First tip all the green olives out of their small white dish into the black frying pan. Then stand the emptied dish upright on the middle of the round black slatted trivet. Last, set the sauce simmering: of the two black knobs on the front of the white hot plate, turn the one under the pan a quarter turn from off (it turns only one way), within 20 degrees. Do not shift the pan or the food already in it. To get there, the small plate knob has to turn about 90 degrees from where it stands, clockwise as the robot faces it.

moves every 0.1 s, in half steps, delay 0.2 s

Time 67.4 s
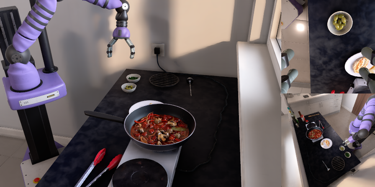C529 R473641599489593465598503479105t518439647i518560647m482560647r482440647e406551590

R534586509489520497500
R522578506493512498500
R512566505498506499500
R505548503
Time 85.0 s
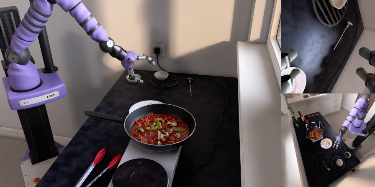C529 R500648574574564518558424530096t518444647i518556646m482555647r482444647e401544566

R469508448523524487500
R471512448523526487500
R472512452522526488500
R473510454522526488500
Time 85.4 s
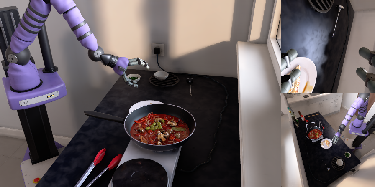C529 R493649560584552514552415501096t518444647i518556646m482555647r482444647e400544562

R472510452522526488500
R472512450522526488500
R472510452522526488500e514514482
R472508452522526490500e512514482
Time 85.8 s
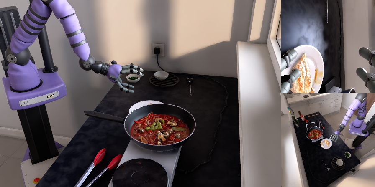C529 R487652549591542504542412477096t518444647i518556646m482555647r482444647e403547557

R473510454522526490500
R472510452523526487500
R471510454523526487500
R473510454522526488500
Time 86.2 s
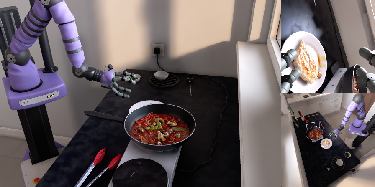C529 R481653539593536494530415457096t518444647i518556646m482555647r482444647e405550552

R472510452522526488500
R477514446522526488500
R481520439520524488500
R489528430518522489500
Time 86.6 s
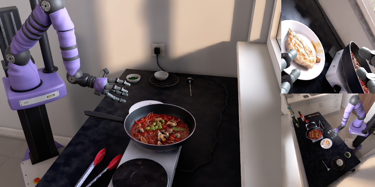C529 R475656527593529480511422438096t518444647i518556646m482555647r482444647e408555545

R496536426516518489500e519544455
R499536428512516492500
R499534436511514493500
R499524452507510494500
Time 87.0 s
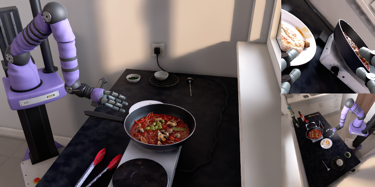C529 R474663511592526470496430428096t518444647i518556646m482555647r482444647e411564535

R502516470503504497500
R501508487502502499500
hold
hold
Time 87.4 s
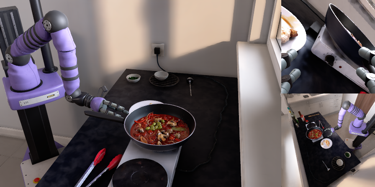C529 R474667503591524466490433426096t518444647i518556646m482555647r482444647e412569530

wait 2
R503502497t500505500i500494500m500494500r500505500
R507508494498500499500t500511500i500488500m500489500r500510500
R511514487496500499500t500511500i500488500m500488500r500511500
R514518482496500499500t500508500i500488500m500488500r500511500
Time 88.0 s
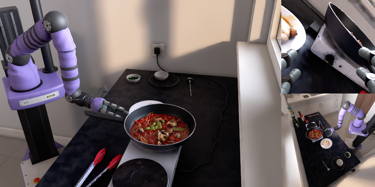C529 R475668503591524466490433427087t518449647i518551646m482551647r482448647e413570529

R518518481494500500500t500505500i500488500m500488500r500512500
R520520482494500500500t500504500i500488500m500488500r500512500
R521518484496500499500t500505500i500488500m500488500r500512500
R521514484496500499500t500508500i500488500m500488500r500512500
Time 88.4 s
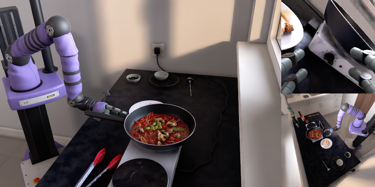C529 R478672499591522465490430429066t518457647i518539646m482538647r482460647e415576528

R523508487496498501500t500512500i500489500m500489500r500512500
R525506493496498501500t500512500i500495500m500495500r500506500
R523504494t500512500i500496500m500496500r500506500
R519500495t500503499i500493498m500493498r500507498
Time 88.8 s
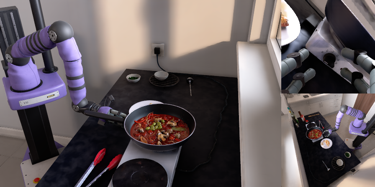C529 R484674496591521465491428431042t518467647i518525647m482525647r482474647e417580527

R514498496t500511496i500479493m500479493r500521493
R508500498t500503500i500499500m500499500r500501500
Rt500509499i500493498m500492498r500509498
Rt500498502i500511504m500510503r500490503
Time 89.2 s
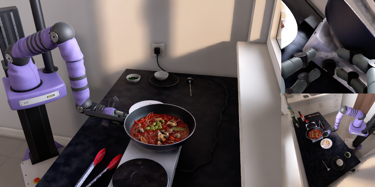C529 R487675495591521465491427432020t518478645i518513643m482514644r482486644e417580527

hold
Rm500509502r500492502
Rm500504501
R500498500t500504500i500495500m500496500r500504500
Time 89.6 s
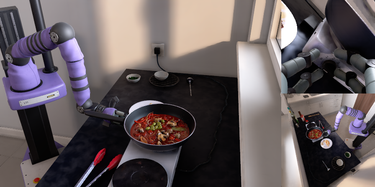C529 R488675495591521465491427432027t518478646i518521647m482522646r482479646e417580527

Ri500495500
Rt500504500i500495500m500495500r500505500
Rt500504500i500495500m500495500r500505500
Rt500504500i500495500m500495500r500504500
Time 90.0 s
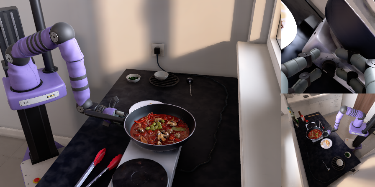C529 R488675495591521465491427432019t518482646i518517647m482519647r482482646e417580527

Rt500504500i500495500m500495500r500505500
Rt500504500i500495500m500495500r500505500
Rt500504500i500495500m500500499r500505500
Rt500504501i500495500m500500499r500499500
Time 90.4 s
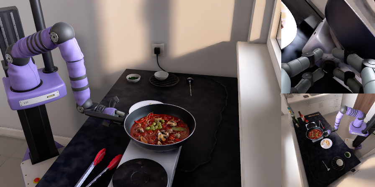C529 R488675495591521465491427432009t518487646i518512647m482515647r482486647e417580527

Rt500504501i500494500
Rt500504500i500494500r500499499
Rt500506500m500500501
Rt500506497i500493496m500492497r500510496
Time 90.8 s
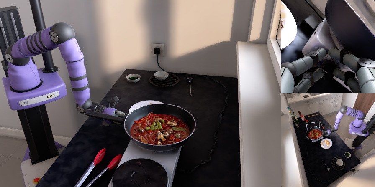C529 R488675495591521465491427432000t518492647i518506647m482516646r482485647e417580527

Rt500514492i500480488m500479491r500523490
Rt500523485i500467477m500466480r500535480
R498500501505502496500t500526483i500464473m500462476r500538475e503502503
R498498501512502492500t500525484r500536476
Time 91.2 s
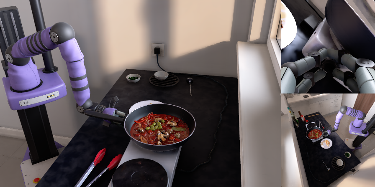C529 R488675495591521465491427432000t518494645i518504646m482514646r482490645e417580527

R500498500520504490500t500524484
R498496501526504489500
R495496497527506486500m500468479r500533478
R497496497529506486500
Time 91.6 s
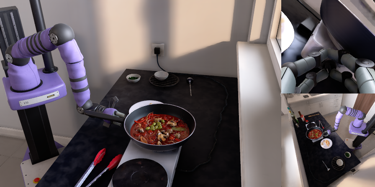C529 R488675495592519465483439423000t518495645i518504645m482510644r482492644e416581525

R495496495529506486500
R495498495529506484500
R496498495531506483500
R496498495531506485500
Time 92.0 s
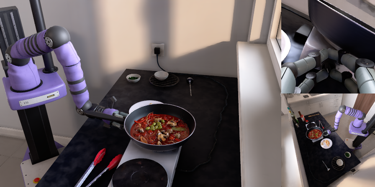C529 R487674494592516465473460412000t518495645i518504645m482510644r482493644e413583519

R496498495529508486500
R496500495529508484500
R495500495529506484500
R494500493529506486500
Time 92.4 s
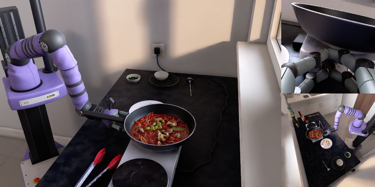C529 R487674493592513463465485407000t518495645i518504645m482510644r482493644e410585513

R496500493527506486500m500467479e489510482
R495500495523506487500e492508488
R495500495518504491500
R497498497511504495500
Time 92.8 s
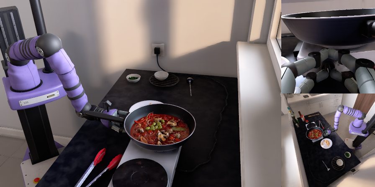C529 R486674492592511462461510409000t518495645i518504645m482510645r482493644e407587509

hold
hold
hold
Rt500518489i500471480m500473484r500526484
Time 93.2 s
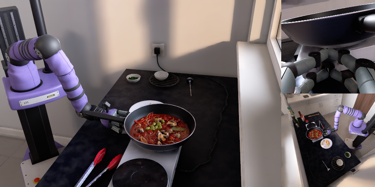C529 R486673492592511461460514410000t518495645i518504645m482510645r482493644e406587508

Rt500496498i500497495m500496496r500502497
Rt500476502i500527502m500522502r500475503
Rt500470502i500536502m500531502r500467503
Rt500470502i500535503m500534502r500463502
R500500500m500518500r500479500
Rm500506500r500493500
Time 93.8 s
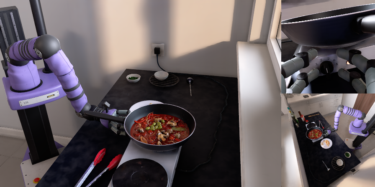C529 R486673491591511461460514410050t518467647i518533647m482535647r482465647e406587508

Rr500501500
R499500502
R495500504
R488498508498498501500
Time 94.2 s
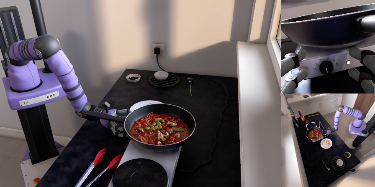C529 R486673491591511461460514410065t518459646i518541647m482542647r482458647e406587508

R478494512495498505500
R469488523491498511500
R462482537486498516500
R464478543482496519500
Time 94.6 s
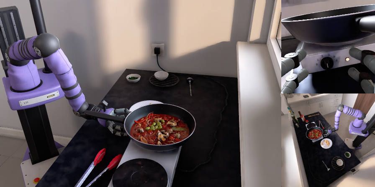C529 R480672495591514462461506408066t518459646i518541647m482541647r482458647e405583509

R469476546485496521500
R476478540488498518500
R483484529493498512500
R492492517496498507500
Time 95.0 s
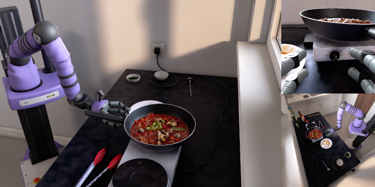C529 R474667505590523462463491407066t518459646i518541647m482541647r482458647e405572517

R498496507
hold
hold
hold
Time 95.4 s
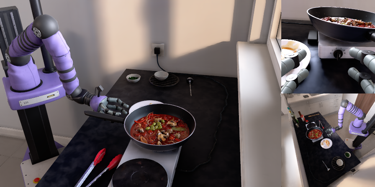C529 R473667506589524462464489407066t518459646i518541647m482541647r482458647e405570519

hold
hold
hold
hold
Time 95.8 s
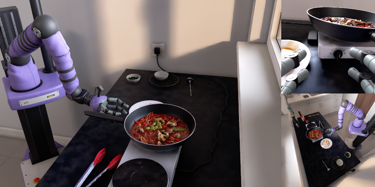C529 R473667506589524462464489407066t518459646i518541647m482541647r482458647e405570518

hold
hold
hold
hold
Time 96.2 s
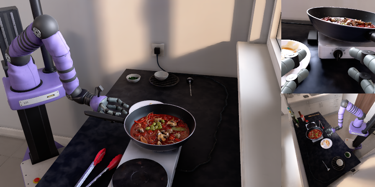C529 R473667506589524462464489407066t518459646i518541647m482541647r482458647e405570518

done
